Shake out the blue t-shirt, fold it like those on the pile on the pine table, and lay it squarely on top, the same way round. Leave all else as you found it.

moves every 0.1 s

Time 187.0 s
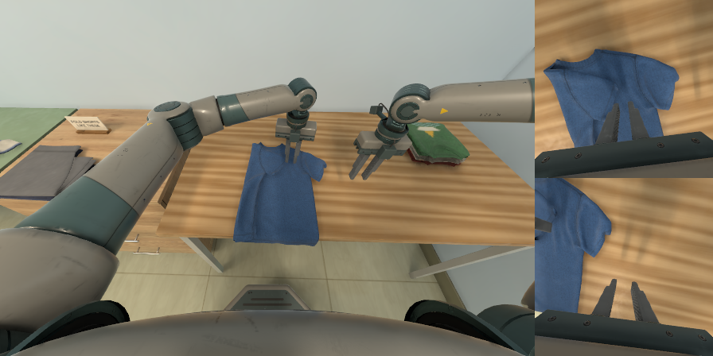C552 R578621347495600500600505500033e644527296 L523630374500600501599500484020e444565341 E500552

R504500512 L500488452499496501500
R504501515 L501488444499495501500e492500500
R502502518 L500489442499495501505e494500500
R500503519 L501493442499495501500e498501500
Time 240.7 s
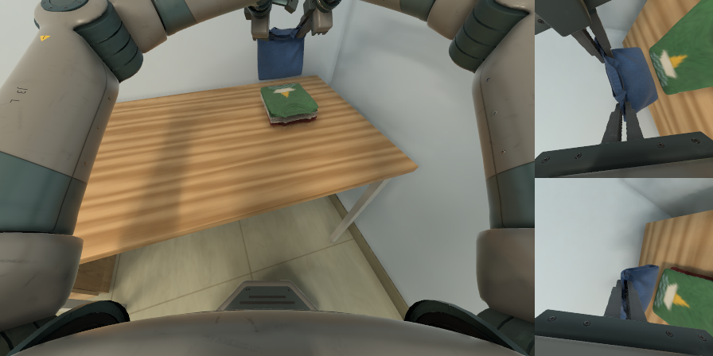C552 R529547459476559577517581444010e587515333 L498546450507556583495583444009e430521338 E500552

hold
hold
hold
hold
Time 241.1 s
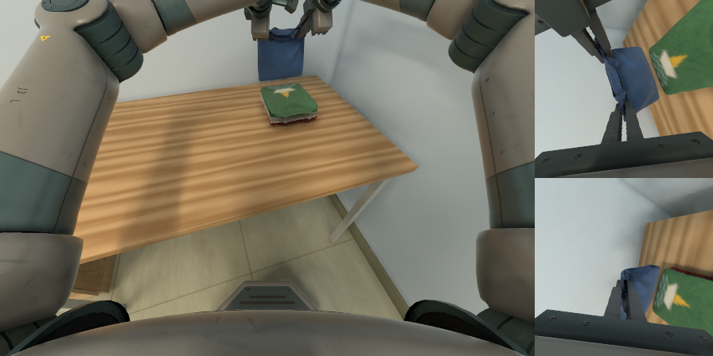C552 R529547459476559577517581444010e587515333 L498546450507556583495583444009e430521338 E500552

R499498498
R498498497
hold
hold
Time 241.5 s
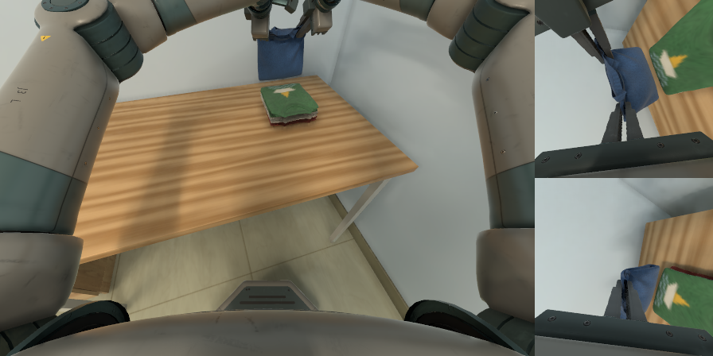C552 R529546459476559577517581444010e587515333 L498546450507556583495583444009e430521338 E500552

hold
hold
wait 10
R499503498 L499503497500499499500
R499508497501499500500 L499509495
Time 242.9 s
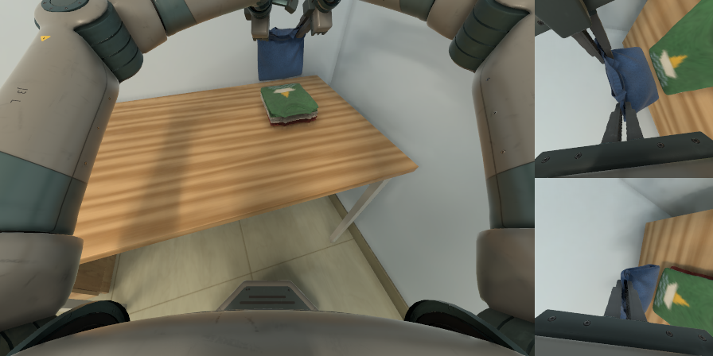C552 R529547459476559577517581444010e587515333 L498547450507556583495583444009e430521338 E500552

R500516494501498500500e507506500 L499516492501498499500
R501520491502498500500 L500520489
R502520487502498500500 L501520486502498500500
R503518484502498501500 L503519483502499500500
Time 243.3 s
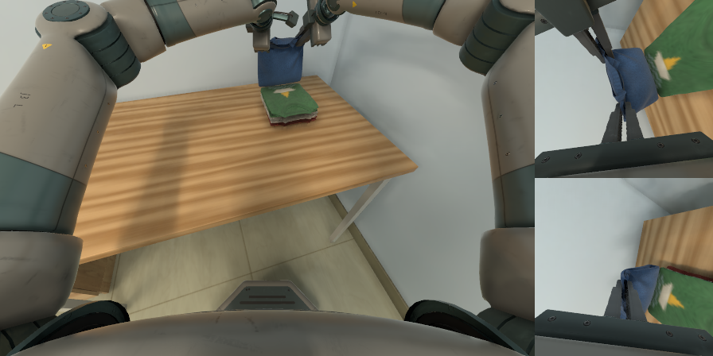C552 R529553457475557578518582446010e591516332 L498553447505554584497584446009e427524338 E500552

R505515480502499501500 L505516479502499500500
R506514477502499501500 L506514477502499500500
R506514476502499501500 L506514476503499500500
R506514476502499501500 L506514476e494506500
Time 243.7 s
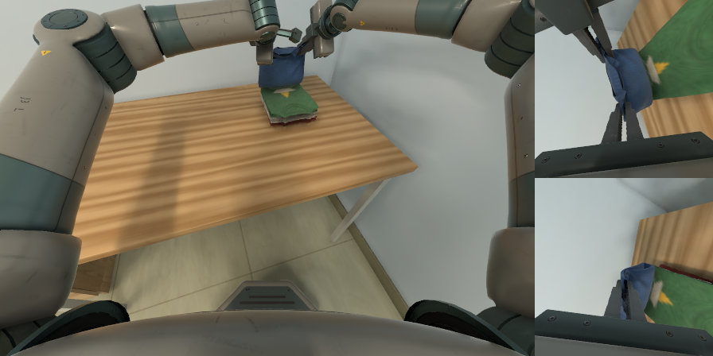C552 R531558450473555579518584448010e600516329 L500558440505552585497586448009e424527338 E500552

R506516477502499501500 L506516477503499500500e496508501
R505517478502499501500 L506517478e497508501
R505517479503499501500 L506518479502500500500e498510502
R504518479 L505518479502500500500e498511502
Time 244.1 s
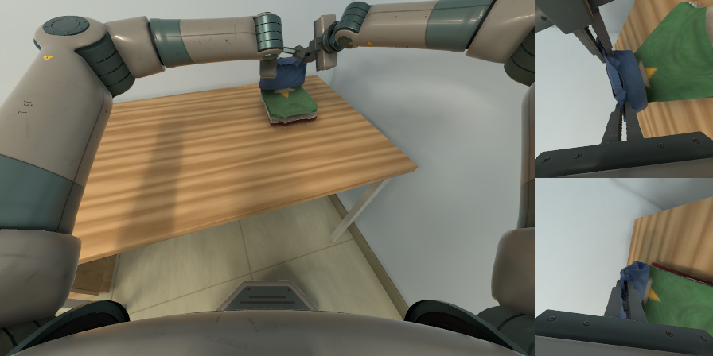C552 R533564443472552581517585451010e607518326 L503564433504549587498587451009e422529339 E500552

R504518479502499500500 L504518480502500499500e498511502
R504518480502500500500 L504518480503499499500
R504518480503500501500 L504518480
R505519481503500501500 L505519480503500500500
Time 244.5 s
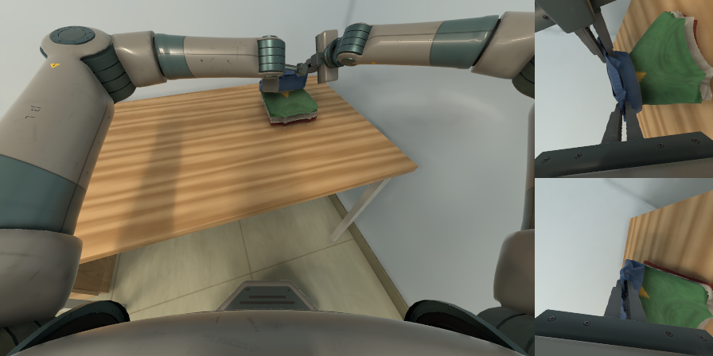C552 R535570437471550582517587453010e614522324 L504571427504547588499588453009e421532339 E500552

R505520481503500501500 L505519481503500500500
R505519481503499501500 L505520481504500500500
R504520481503500501500 L505520482504500500500
R504520482504500501500e515524495 L505520482504500500500
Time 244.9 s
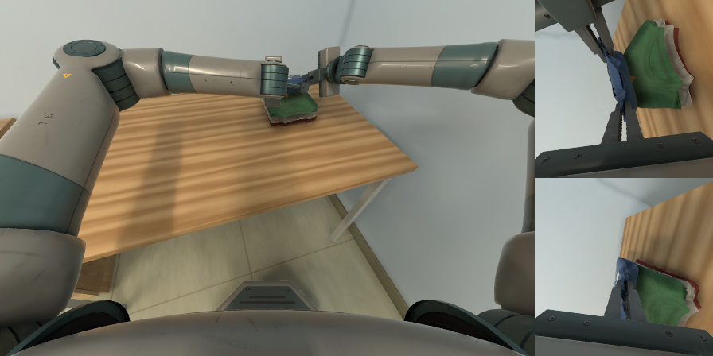C552 R536577431471547583516588456010e620530321 L506577421504543590498590457009e421536340 E500552

R504520483504500501500e514525495 L504520483504500500500
R504521483504500501500e513526495 L504521483504500500500
R504521484504500501500e514529494 L504522483504500500500
R503521485505500502500e511528495 L503520485505500500500
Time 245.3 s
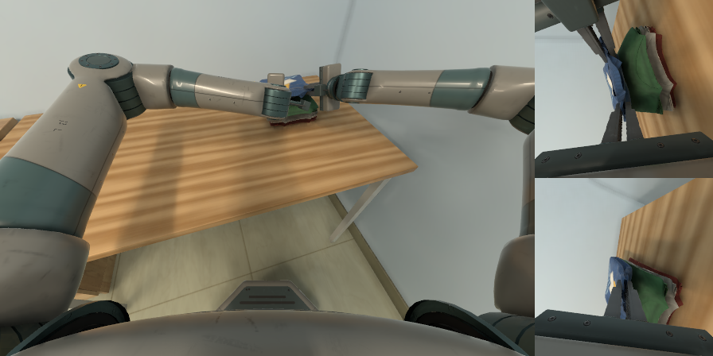C552 R538585426470543585514590460010e625538319 L508585416504539592498592461009e422542341 E500552

R502518487e510526495 L503518487
R502514490504500501500e506521497 L501513491504500499500
R500507494e504513498 L501507494
Re501508500
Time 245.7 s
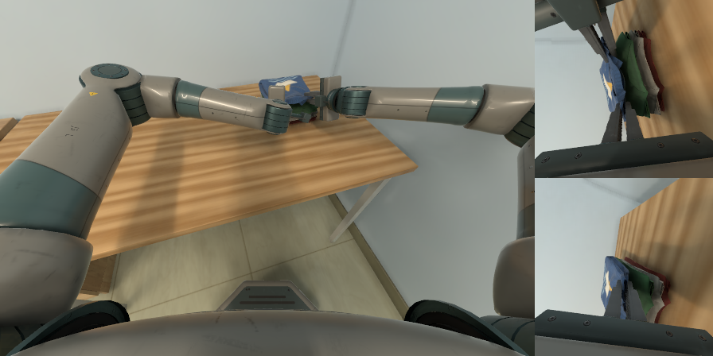C552 R539589423470539587513592464010e628544318 L508589413504536593499593464009e423546341 E500552

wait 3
L499499499
hold
hold
L498498499
hold
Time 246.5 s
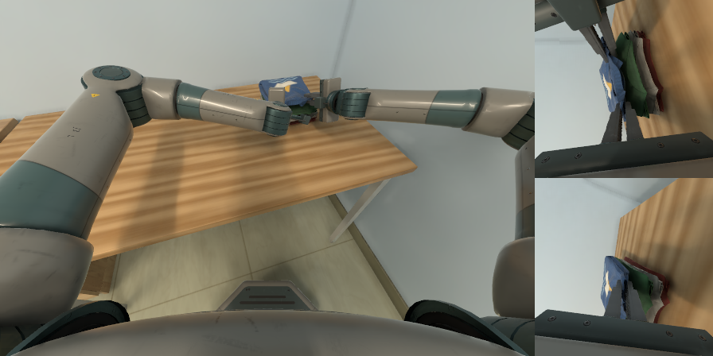C552 R539590423470539587513592464010e628546318 L508590413504536593499593464009e423547341 E500552

hold
hold
R499499499500500500510 L499499499500500500510
R499498500 L499498499500500500503
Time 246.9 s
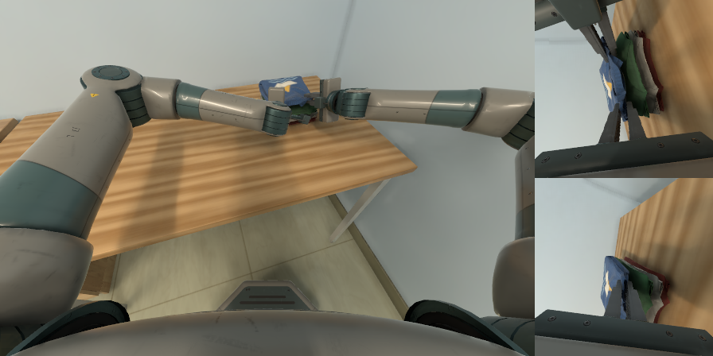C552 R539590423469539587513592464019e628546318 L508590413504536593499593464019e423547341 E500552

L499498499500500500506
R499497499 L499497499
R499496499500500500504 L499496499500500500507
R499495498 L499495498
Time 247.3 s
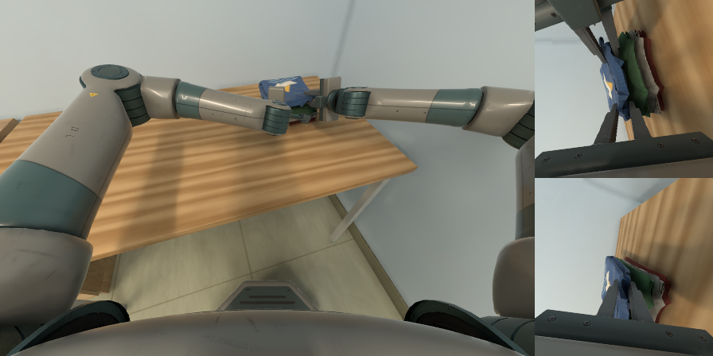C552 R539589424469539587513592463024e628546318 L508589413504536593499593464024e422546341 E500552

R500496496 L500496496
R501496492 L500497492
R502497488 L501497488
R504497483 L502497482
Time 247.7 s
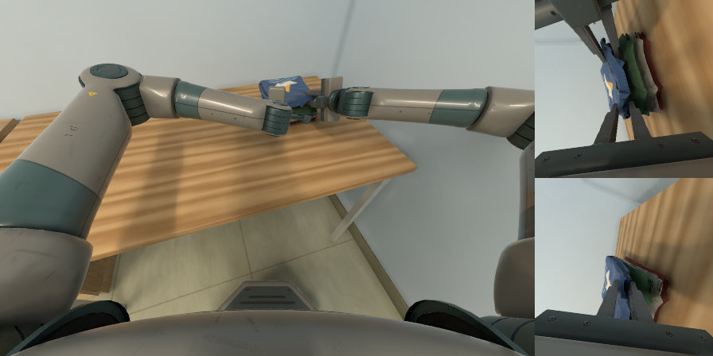C552 R539589421469539587513592463024e629545317 L508588410504536593499593464024e423546341 E500552

R505497479 L503497478e503497500
R505497476e512498489 L502497475
R506497474500500500503 L503497473500499500503
R506496473 L502497472
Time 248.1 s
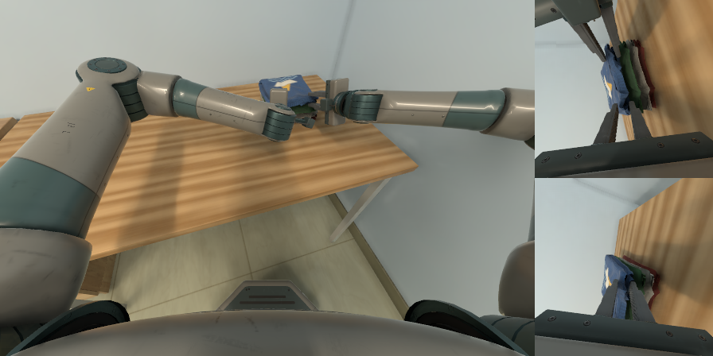C552 R541587414469539587513592463027e633544313 L509587403504536593499593464027e423544341 E500552

R506496473500500500503 L502497471500500500505
R506494474 L502495472500500500500
R506492475500500500506 L503492474500500500506
R505489478 L503489477
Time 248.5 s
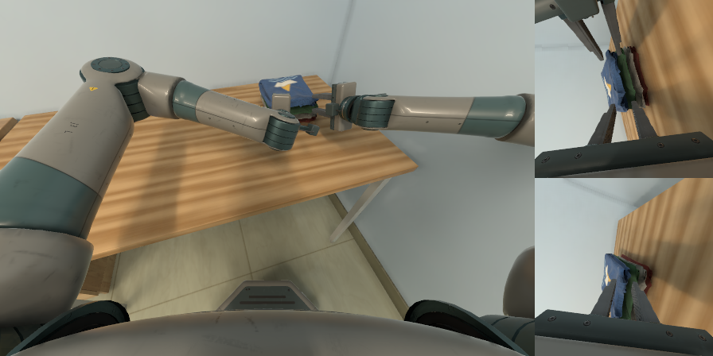C552 R544585405469539587513592463036e638544309 L511585394504536593499593464036e425543341 E500552

R504487482 L502487481
R502489488 L500489488
hold
hold
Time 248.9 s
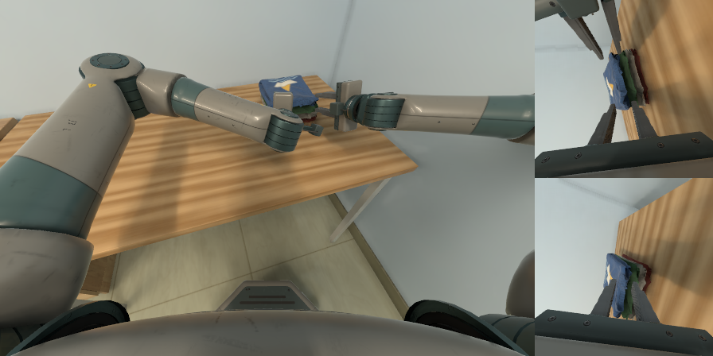C552 R545583402469539587513592463036e640543306 L511582390504536593499593464036e426542341 E500552

L499499499
hold
hold
R498492498498500499506e497488502 L497492496498500500506
R498484498496500498518e496479502 L495485494496500500518
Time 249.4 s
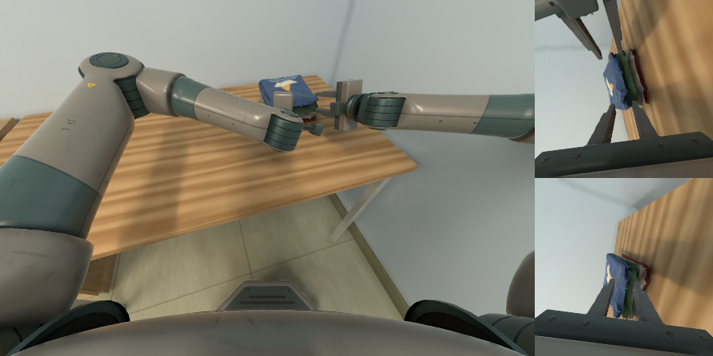C552 R544582402469540587513592462053e640542306 L511582390504537593499593463052e426542341 E500552

R497472497493500497500e493465502 L490473491492500500500
R497465496491500496512e490456501 L487465488489501501511
R496459495489500496500 L485459487487501501500
R495456495488500496512 L485457486486501501512
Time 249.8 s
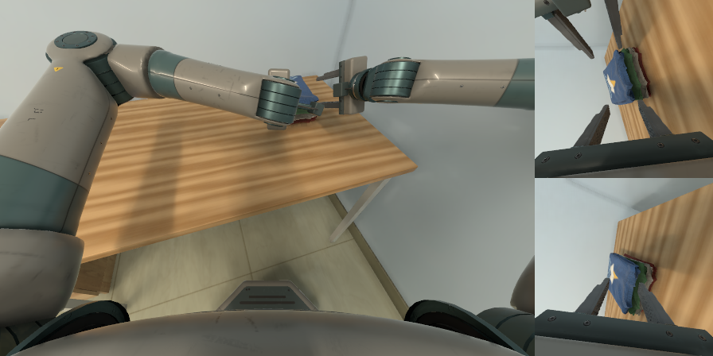C552 R544573401471548583516588455066e638530306 L508573387504546589498589454065e421533340 E500552

R495456495488501496500 L484457488486500500500
R495456496488501496511 L485456489486500500512e483468489
R494456495488501495500 L484457490487500501500e483468488
R494456495488500495511 L483456490487501501511e485469487
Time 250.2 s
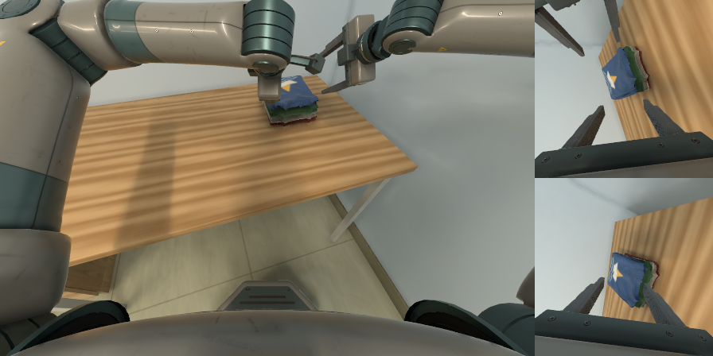C552 R543557400475561575520579442099e633515305 L502557383504561579497579439100e416522336 E500552

R493456494488500496500 L483456490487500501500e487472488
R493456495489500496512 L482455491488500500511e488474488
R493456495489500496500 L483456491488500500500
R493456495489500496511 L482456491488500500512
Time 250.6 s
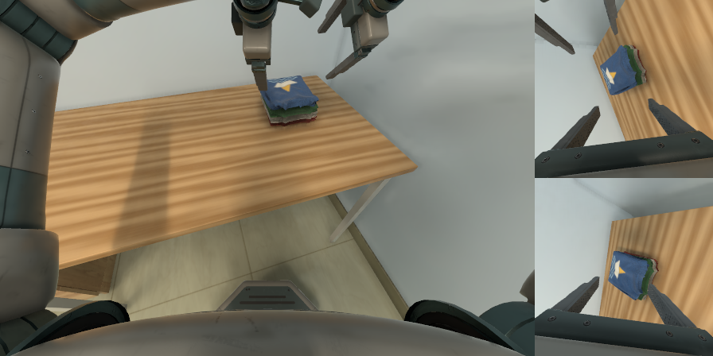C552 R541543399478572566524570432122e626503305 L497543381504572570496570428123e411513332 E500552

R492455494488500496500 L482456491488500501500
R492456494488500496505 L483457491488500501505e497472486
R493462495490500496500 L486463493490500501500e499474487
R494471496493500497500 L489471494493500500500
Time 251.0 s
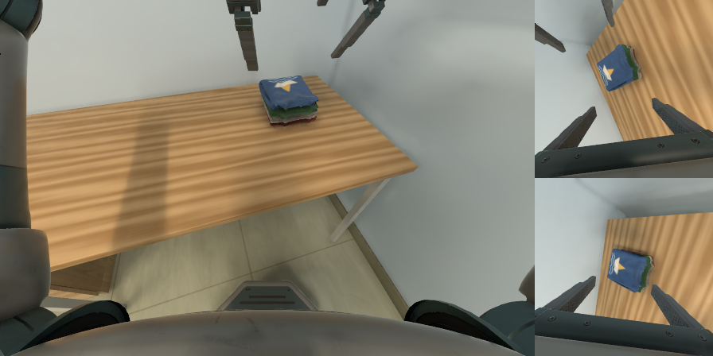C552 R539530397481581556526559424128e617495307 L492530378503580560496560420128e410504327 E500552

R496482497 L493482496496500500500
hold
hold
hold
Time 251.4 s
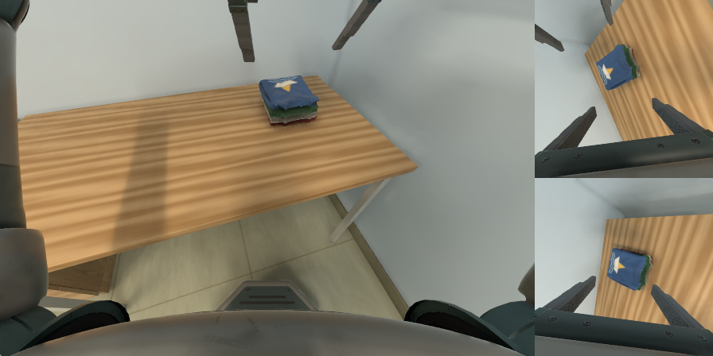C552 R538527397482582554527557423128e614492307 L491527378504582557495558418128e410501326 E500552

R500499499500500500500
hold
hold
hold
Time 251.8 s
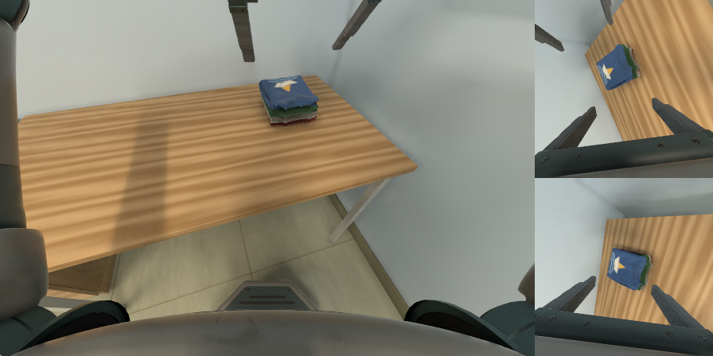C552 R538527397482582554527557423128e614492307 L491527378503582558495558418128e410501326 E500552

hold
hold
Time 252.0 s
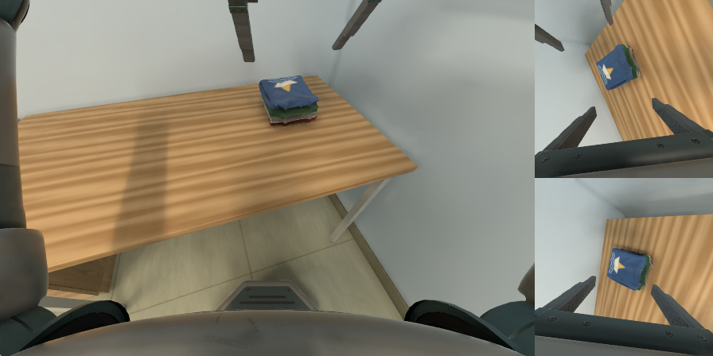C552 R538527397482582554527557423128e614492307 L491527378503582558495558418128e410501326 E500552

hold
hold
hold
hold
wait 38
done
